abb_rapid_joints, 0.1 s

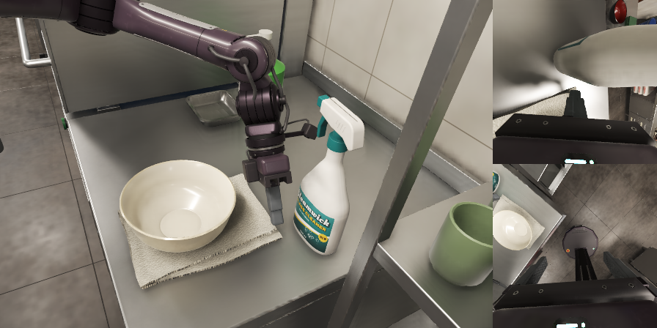R joints 152 8 -104 113 -55 53 -154, 303 55 360, 0 0 -100, 0 -100 0, 110. L joints 20 71 -29 83 -61 6 -63, 502 421 38, 33 -37 -87, 41 -77 49, 0. Torso joints 814. Camera 566 -62 547, -20 75 -63, 95 30 6
T_ROB_R: MoveAbsJ [151.9,7.7,-103.9,113.4,-54.5,53.3,-154.3], vmax, fine, tool0;
T_ROB_R: g_MoveTo 110.0;
T_ROB_L: MoveAbsJ [20.5,71.0,-28.9,82.6,-61.0,6.3,-63.0], vmax, fine, tool0;
T_ROB_L: g_MoveTo 0.0;
Set_torso [814.0];

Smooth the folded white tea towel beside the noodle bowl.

T_ROB_L: MoveAbsJ [21.0,69.4,-29.8,81.2,-60.4,5.3,-63.9], vmax, fine, tool0;
